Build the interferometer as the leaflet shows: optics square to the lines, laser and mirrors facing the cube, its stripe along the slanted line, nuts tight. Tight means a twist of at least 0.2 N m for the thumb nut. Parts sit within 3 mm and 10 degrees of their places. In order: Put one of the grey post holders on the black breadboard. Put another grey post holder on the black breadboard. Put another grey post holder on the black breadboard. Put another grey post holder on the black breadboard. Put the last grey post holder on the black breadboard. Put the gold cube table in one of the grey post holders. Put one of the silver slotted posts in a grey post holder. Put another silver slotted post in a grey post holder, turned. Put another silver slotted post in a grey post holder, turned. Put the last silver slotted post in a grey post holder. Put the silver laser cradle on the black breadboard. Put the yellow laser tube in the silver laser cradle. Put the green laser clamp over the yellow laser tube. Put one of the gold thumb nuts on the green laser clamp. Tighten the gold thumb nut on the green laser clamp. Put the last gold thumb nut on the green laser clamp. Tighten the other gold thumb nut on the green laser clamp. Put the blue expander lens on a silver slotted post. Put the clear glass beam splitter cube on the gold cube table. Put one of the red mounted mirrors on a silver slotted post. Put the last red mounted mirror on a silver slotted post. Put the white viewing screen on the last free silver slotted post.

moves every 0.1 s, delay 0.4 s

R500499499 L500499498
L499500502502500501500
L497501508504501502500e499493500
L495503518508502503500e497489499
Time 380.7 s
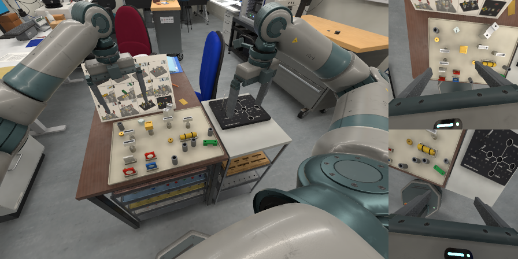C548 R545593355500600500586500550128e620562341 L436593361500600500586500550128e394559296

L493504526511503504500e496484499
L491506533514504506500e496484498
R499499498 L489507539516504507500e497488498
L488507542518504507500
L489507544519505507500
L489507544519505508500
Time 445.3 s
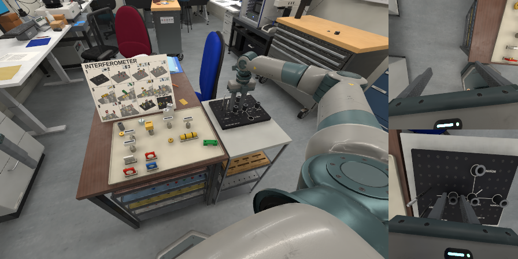C548 R558639414500600500598500518040e611566348 L364604296500600500587500550128e339557218

R492449496
R480461491
R467474486
R455487481e482497512
R449494478
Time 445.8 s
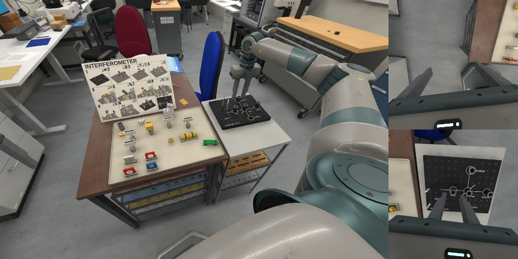C548 R558618414500600500598500518040e611560349 L364604296500600500587500550128e339557218

R446498477
R445499477
R444501480
R444502483
R443504486
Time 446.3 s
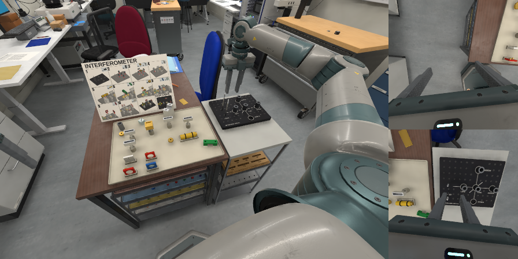C548 R544609409500600500598500518040e606558352 L364604296500600500587500550128e339557218

R443504488
R443505490
R443505490
R443506490
R444506490
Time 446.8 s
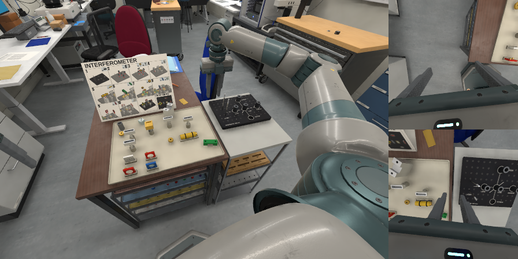C548 R520610401501600500598499518040e592559360 L364603296500600500587500550128e339557218

R444505490
R443505490
R442505490
R442506489
R443506489
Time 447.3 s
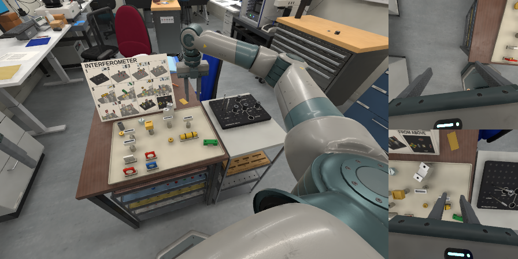C548 R495613397501600500598499518040e573561366 L364603296500600500587500550128e339557218

R443506490
R443506491
R442506491
R443505490
R443505490
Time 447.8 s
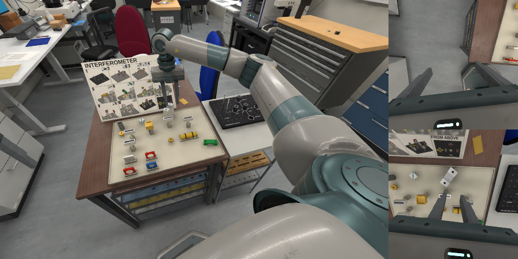C548 R468616393501600499598499518040e546563368 L364603296500600500587500550128e340557218

R443505490
R443505490
R443505490
R443505489
R443505489
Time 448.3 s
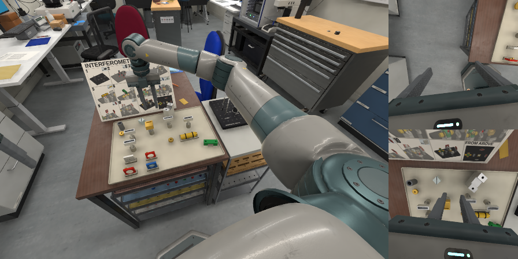C548 R443619389501600499598499518040e521562365 L364603296500600500587500550128e340557218

R445506490
R453512492
R463518493
R478525496
R490528498
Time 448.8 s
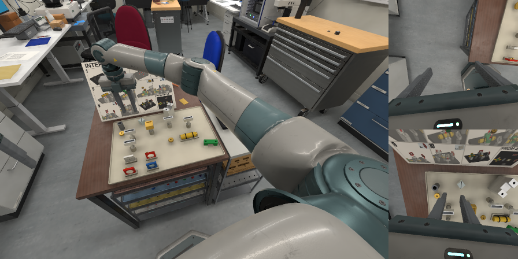C548 R420621385501600499598499518040e500561357 L364603296500600500587500550128e340557218

R498526499
R501521500
R501512499
R502505499
hold
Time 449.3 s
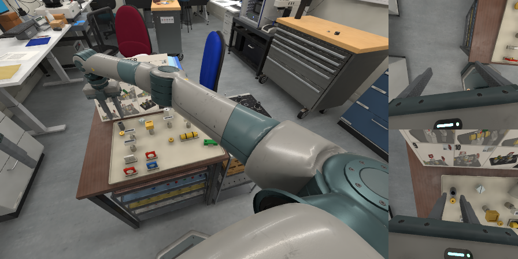C548 R405629383501600499598499518040e482562344 L364603296500600500587500550128e340557218

hold
hold
hold
hold
R503499498
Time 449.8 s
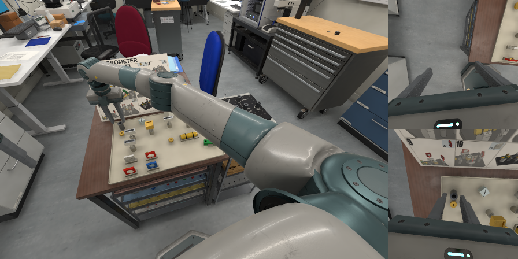C548 R405635383500600500598500518040e481565344 L364603296500600500587500550128e340557218

R504499498
hold
hold
hold
hold
R502502500
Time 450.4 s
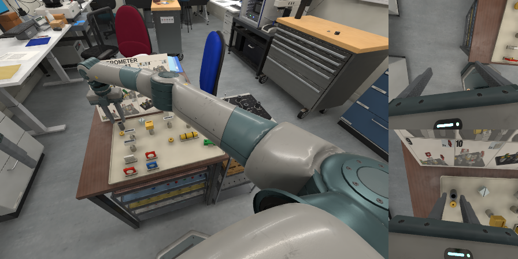C548 R405635383500600500598500518040e482565344 L364603296500600500587500550128e340557218

R502505500
R502510500
R502513500
R501514500
R501513499
R502511498
R503508498
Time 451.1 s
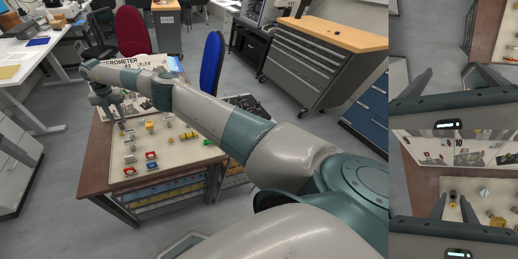C548 R406637383500600500598500518040e482566344 L364603296500600500587500550128e340557218

R503504499
hold
hold
hold
R502499499500500500460
